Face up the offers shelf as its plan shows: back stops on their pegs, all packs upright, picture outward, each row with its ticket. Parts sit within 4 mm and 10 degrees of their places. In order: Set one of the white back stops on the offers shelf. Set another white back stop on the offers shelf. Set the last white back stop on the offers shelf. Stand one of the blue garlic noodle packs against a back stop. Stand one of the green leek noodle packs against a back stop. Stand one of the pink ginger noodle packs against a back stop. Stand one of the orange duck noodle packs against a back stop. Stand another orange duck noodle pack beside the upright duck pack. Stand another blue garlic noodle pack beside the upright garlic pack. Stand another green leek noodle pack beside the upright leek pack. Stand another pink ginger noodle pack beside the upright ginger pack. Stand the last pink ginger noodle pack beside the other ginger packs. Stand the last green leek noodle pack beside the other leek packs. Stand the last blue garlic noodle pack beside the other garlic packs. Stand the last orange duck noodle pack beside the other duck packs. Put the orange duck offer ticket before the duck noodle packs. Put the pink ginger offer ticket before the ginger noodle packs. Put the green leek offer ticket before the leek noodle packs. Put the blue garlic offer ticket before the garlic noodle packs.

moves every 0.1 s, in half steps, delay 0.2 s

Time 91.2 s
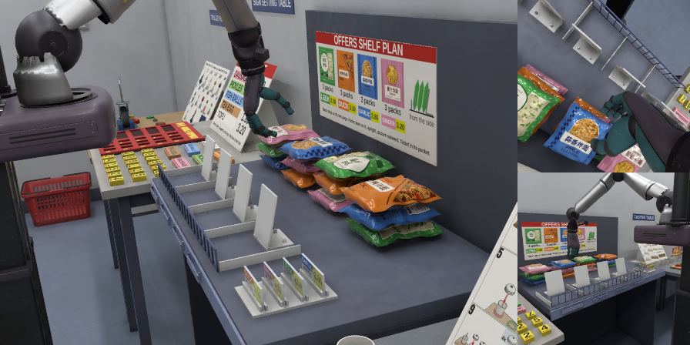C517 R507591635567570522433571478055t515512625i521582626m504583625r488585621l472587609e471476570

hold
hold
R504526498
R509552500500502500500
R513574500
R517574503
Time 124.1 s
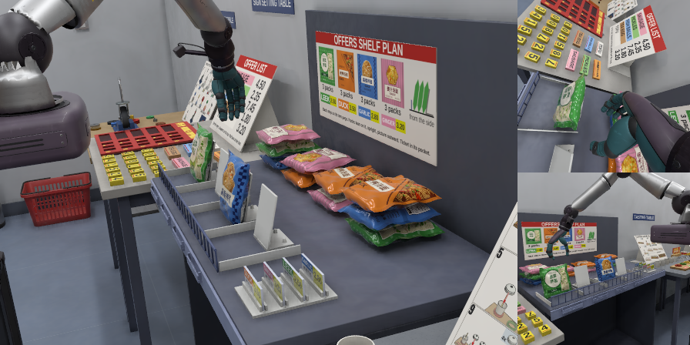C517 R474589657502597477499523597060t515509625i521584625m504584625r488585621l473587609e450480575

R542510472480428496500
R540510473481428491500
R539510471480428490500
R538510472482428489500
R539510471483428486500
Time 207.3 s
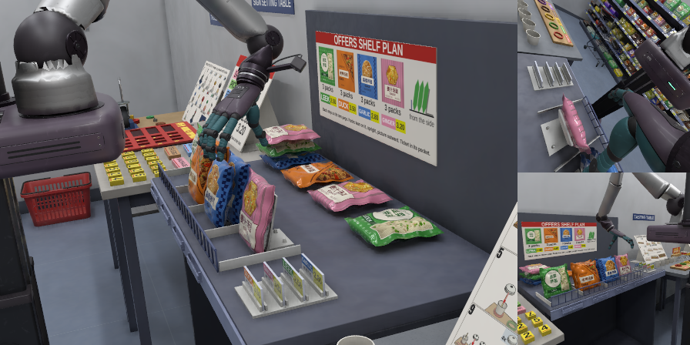C517 R488588556496600496450495414096t515467611i521625611m504628610r487626609l470622586e443472577

R545514492502424499500l500501500
R545512492502424499500
R544514491502424499500
R545514492502422499500
R544514491502424499500
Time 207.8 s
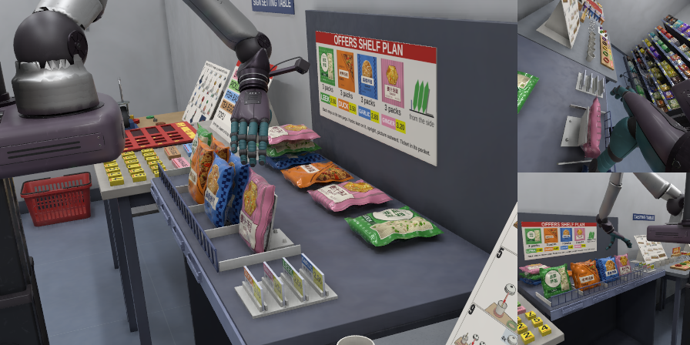C517 R498591555498600496504496400096t515464606i521630607m504631608r487630605l470624584e439472578

R544514491502424499500
R544514491502424499500
R545514492502424499500
R547514492502424499500
R546514490501424502500
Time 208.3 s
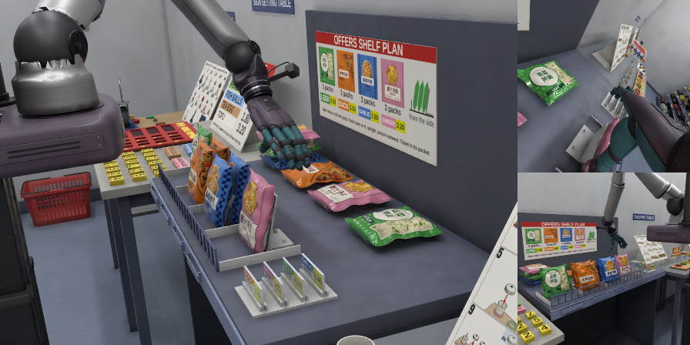C517 R508594554499600497557498418096t515464606i521630607m504631608r487630605l470624585e438472579

R546516490501424502500
R546516490501424502500
R546516490502424499500
R546516490502424499500e526560528
R546516490500424500500e534568526
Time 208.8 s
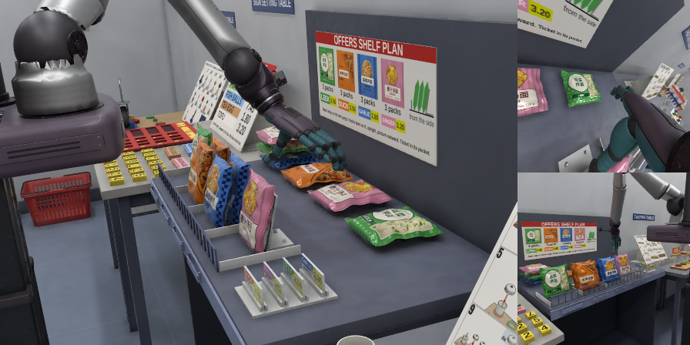C517 R518598553499600497592499461096t515464606i521630607m504631608r487630605l470624585e442477581

R546518490501424502500e546570518
R546518490501424502500
R546518490501424502500
R546516490500424500500
R546516490500424500500e579554475
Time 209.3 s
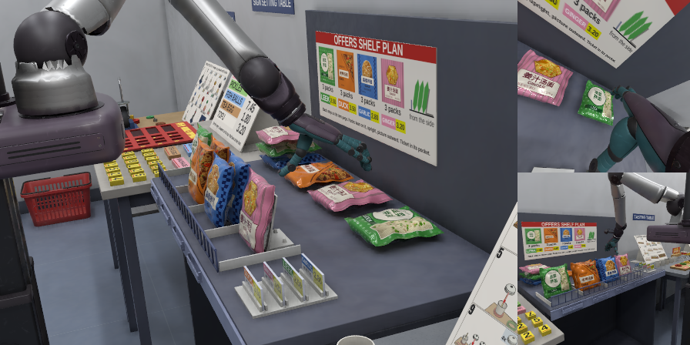C517 R528602552500600496599501516096t515464606i521630607m504631608r487630605l470624585e452490584

R546518490500424500500e582554467
R546518490500424500500e581554460
R548518489500424500500e581552452
R548520489500426500500e576554450
R546522490500426500500e571556448
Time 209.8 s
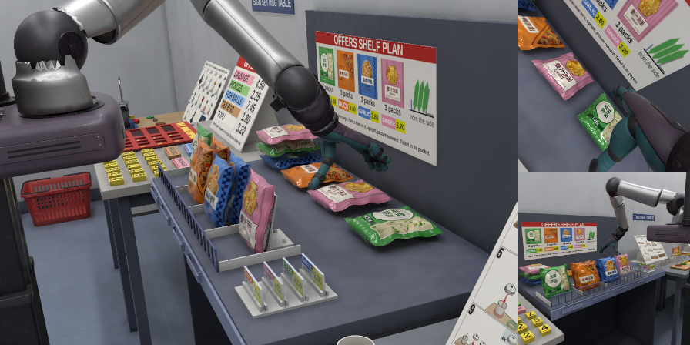C517 R538606551502600495574502567096t515464606i521630607m504631608r487630605l470624585e469501577

R546522490500424500500e567560445
R544524491498424501500
R544526491498424501500
R544530491500426500500
R542532491500428500500
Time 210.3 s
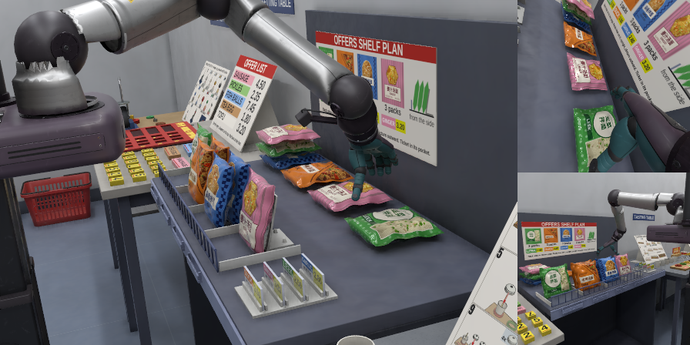C517 R549611550504600495527503596096t515464606i521630607m504631608r487630605l470624585e483513566

R538532491499436498500
R530530493499446498500
R522530494499462498500
R514526496500474500500
R505518497
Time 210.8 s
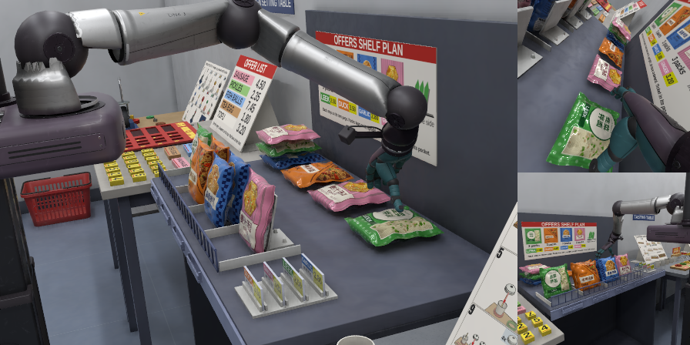C517 R557618548506600497480505598096t515464606i521630607m504631608r487630605l470624585e491526553

hold
R499502498
hold
hold
R498524501502500499500
R497550503
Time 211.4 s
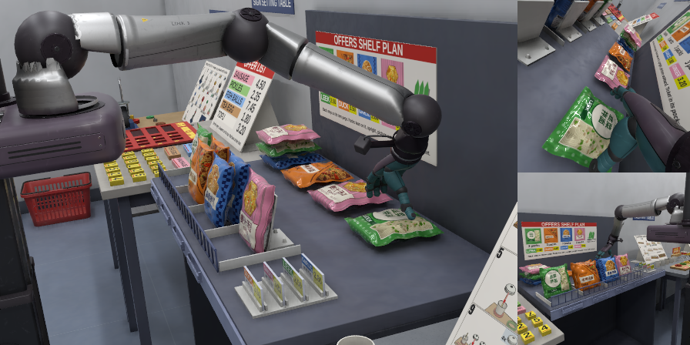C517 R558621548506600497472504596096t515464606i521630607m504631608r487630605l470624585e493529550

R495564504
R495558504502502499500
R496542502502510499500
R497526499500522500500
R498512501499544503500
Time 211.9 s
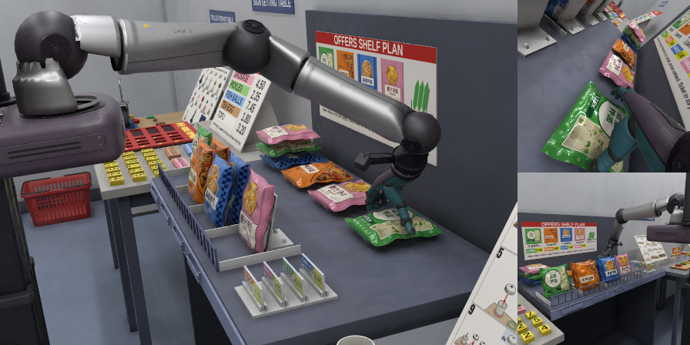C517 R558631549506600498472504596096t515464606i521630607m504631608r487630605l470624585e493536547

R496504502501562506500
R497502503502578508500
R497500503503584505500t502500500e480470547
R497502503502588504500
R497502503501588502500
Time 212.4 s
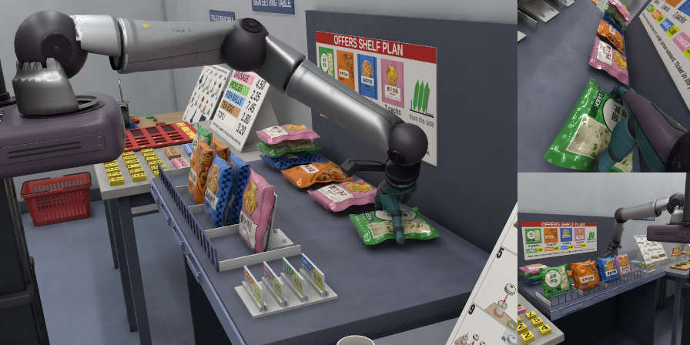C517 R558633549502600496510504599096t514464606i521630607m504631608r487631604l470624585e491531554

R498502501503588501500t502500500
R499500503503588501500
R498500501503588501500t502500500i499500501
R499500503502588499500e466474546
R500500500500588500500
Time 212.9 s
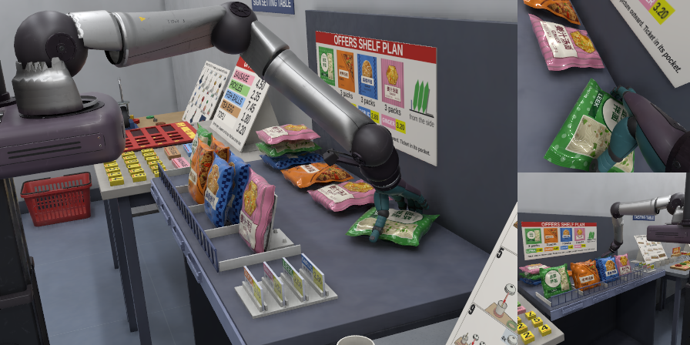C517 R559633550498600497567504574096t515463606i521630607m504631608r487631604l470624585e485524564

R501502502500588500500
R500502500500588500500i500499500
R503500501502588499500
R501502497500590500500
R502502499499590498500i501499501
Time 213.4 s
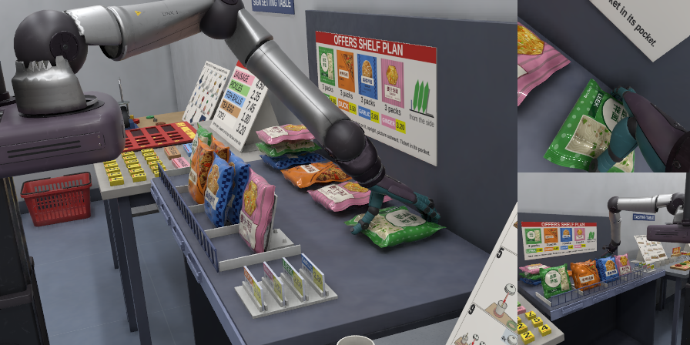C517 R559633551496600500598504519096t515463606i521630607m504631608r487631604l470624585e480516570

R504500500501588497500
R506498499503588497500i501498501
R504498500506588495500i500498501
R502498499510588493500t502501500e514510478
R499500498511586490500
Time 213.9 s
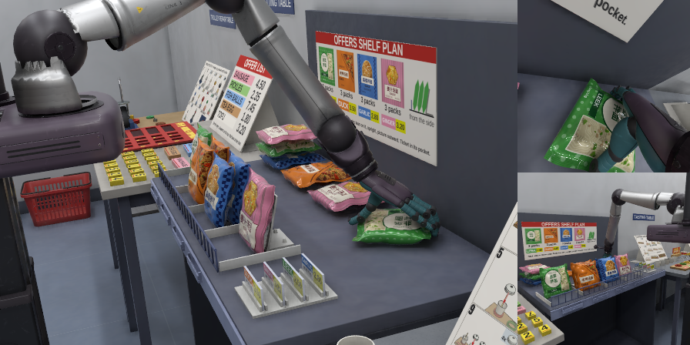C517 R560633550497600504590504457096t515463606i521630607m504631608r488631604l470624585e488506556

R498500496510586489500
R499500494509584487500
R498500496508578488500t501502502r500499501
R498498496506566489500t500502502
R498494496504554489500
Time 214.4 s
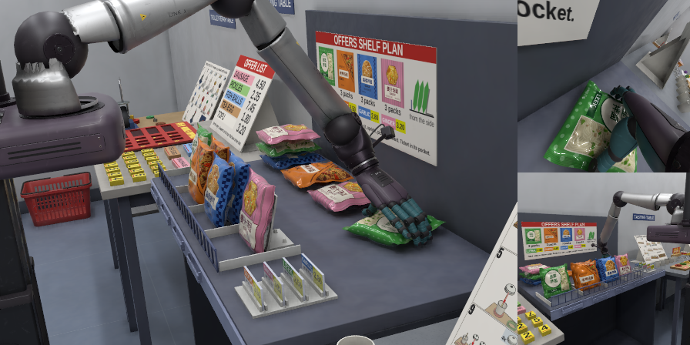C517 R561633550509599510548505412096t516463605i521629607m504631608r487631604l470624584e488511556

R498476496501534493500
R498456496
R498434496t499500501i500501500e496448491
R498426496t499499500
R498432496t499499499i500501499r500500499
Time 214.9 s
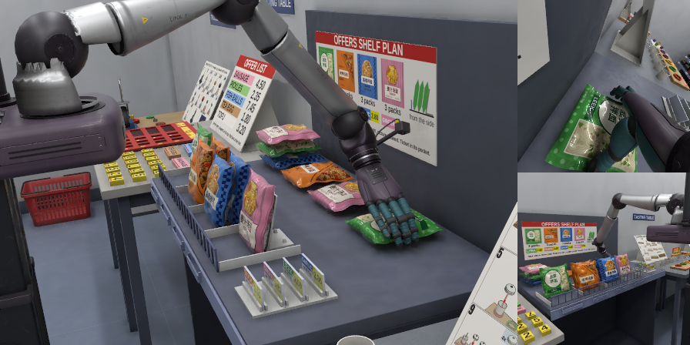C517 R561629550517598508520504402096t516465607i521629608m504631608r487630605l470624584e488509557

R499450498
R497472499
R500486500r500501500
hold
hold
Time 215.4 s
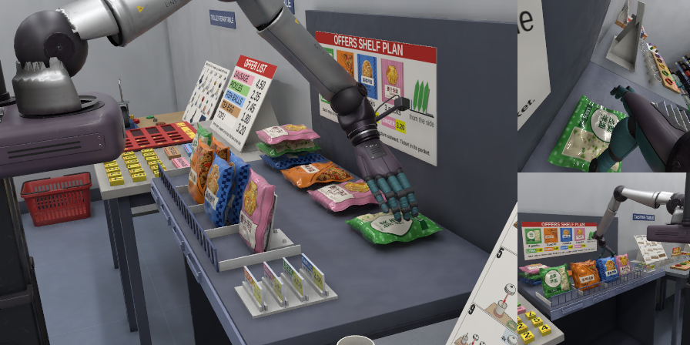C517 R561618550517598508520504402096t515464606i521630607m504631608r487630604l470624584e486501556

hold
R490494493508516503500t500504504i500494505m500494505r500494505l502494506
R482488489516530506500t500512510i500488510m500488510r500488510l502489511
R474482486525546506500m500488509r500488510l502489511
R469480481529554506500t500509507i500489509m500487509r500488509l500488510
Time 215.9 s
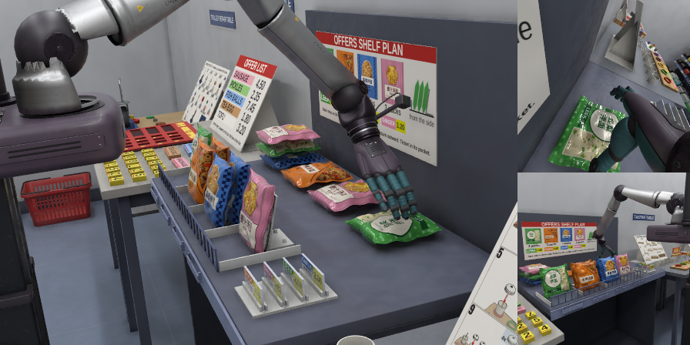C517 R560617549517598510513508401096t515468610i521625611m504626613r487626609l472617592e487499554

R465478481533560505500t500506504i500488508m500487508r500487508l500487509
R462478480535562504500i500487508m500488507r500487506l500486508
R462478480536564501500t500504502i500485506m500488504r500487504
R460480481536564497500t500505502i500487503m500488501r500488502e502452437
R461482483534562493500t500509504i500490501m500488500r500486501
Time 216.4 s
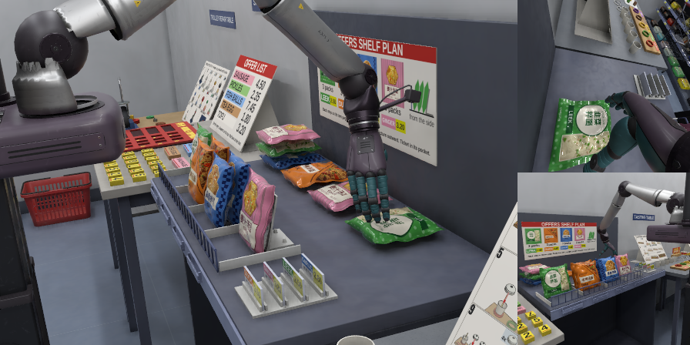C517 R553613546522594525471531409096t515479619i521605624m504606625r488606621l472598606e489491543

R459482484533562489500t500508504i500488500m500488500r500488500l501492503
R459484484532562488500t500510504i500488500m500487500r500489500l501490503
R458484484530562484500t500509502i500495500m500495500r500496500e476452487
R458486486529560482500t500509501i500495500m500495500r500495500e471456504
R461488487524558480500t500510500m500497500e469462519
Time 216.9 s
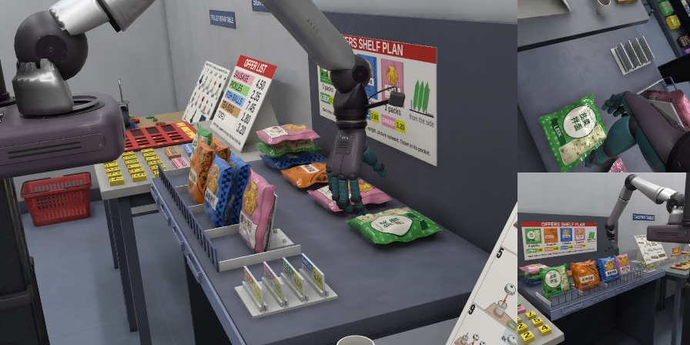C517 R546609543543585532439553441080t515492624i521587625m504587625r488588622l473588609e487480534

R465492487519552480500t500513500e474470516
R471496489516542482500t500505501i500498500e481480516
R479502492511532486500t501515501i500492500m500495500
R486506493507522490500t500504500i500498500m500499500
R491506495t501515499i500494500m500497500
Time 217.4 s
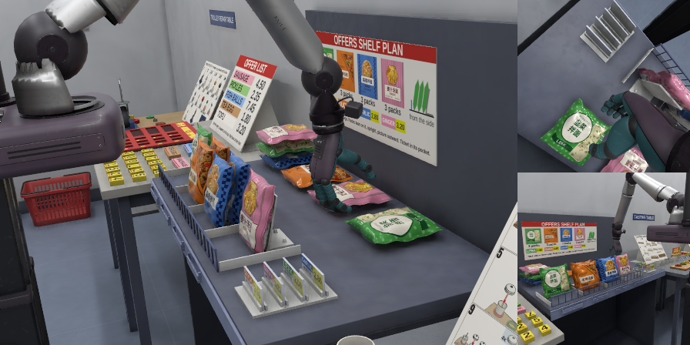C517 R540607541564573524432568474062t515506625i521583625m504584625r488585622l473587609e481474537

Rt500498499i500504500m500502500
Ri500504500
hold
hold
hold
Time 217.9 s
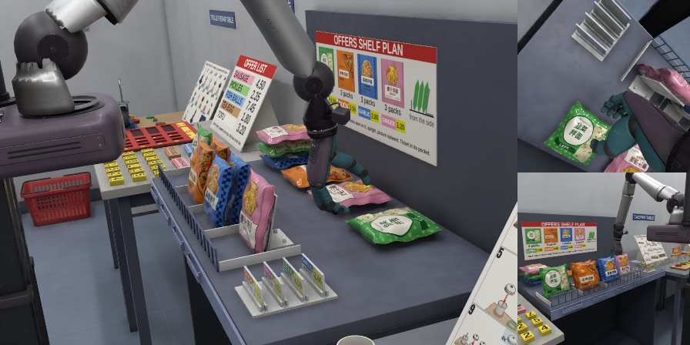C517 R539608541567571522432570478059t515510624i521584625m504584625r488585622l473587609e481474537

hold
hold
R498500501
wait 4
R503530501e514528516
R508562503e529554520
R516584506e539572517
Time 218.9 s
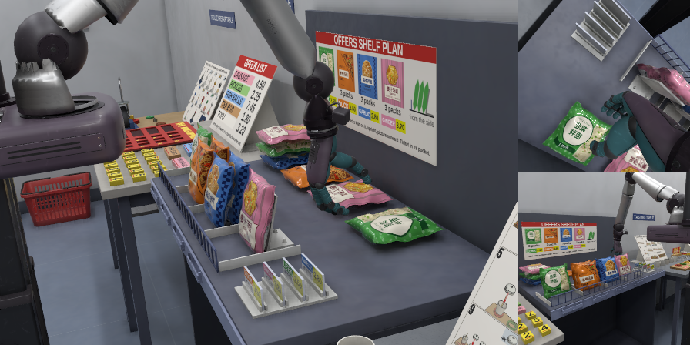C517 R539609541567571522432570478059t515510624i521584625m504584625r488585622l473587609e482475538

R523582507e540576510
R535560510502500499500e529564511
R548532513e520552515
R559512517e512540516
R561502518
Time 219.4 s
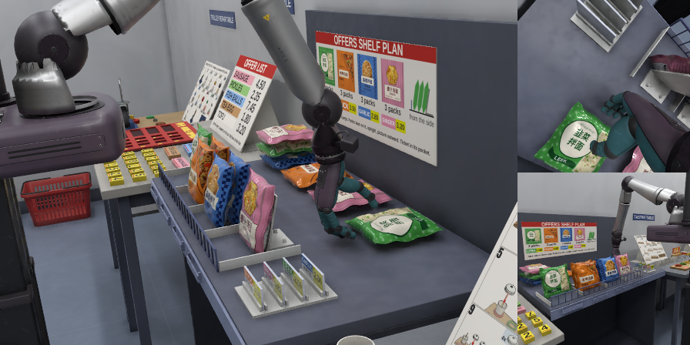C517 R544624543567571522432570478059t515510624i521584625m504584625r488585622l473587609e489489542

R558498520500500496500
R550494517503500492500
R536494512505500487500
R528492507504500485500
R517492503503500488500
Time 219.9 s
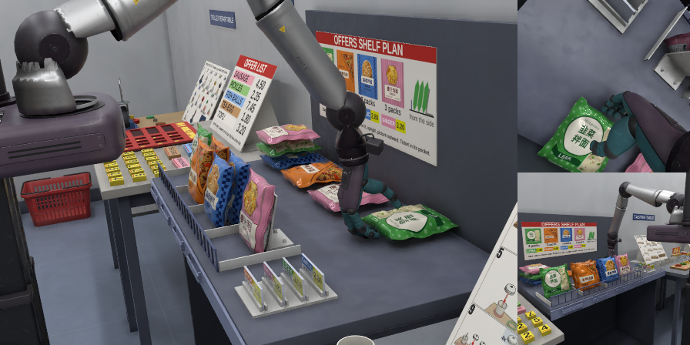C517 R556624547568570523434572479060t515510624i521585625m504585625r488585622l473587609e490494544

hold
hold
hold
Rl499500500
hold
